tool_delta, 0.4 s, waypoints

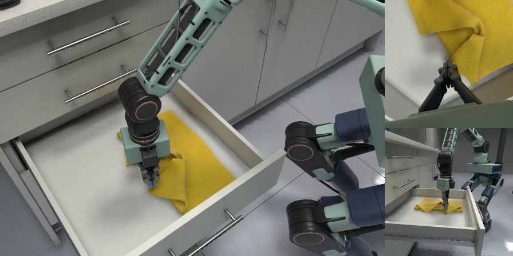R -98 777 500, 0 100 0, 96 0 28, 0. Camera 1302, 0 76 65, 100 0 0

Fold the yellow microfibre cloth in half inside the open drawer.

R501495509501499499501
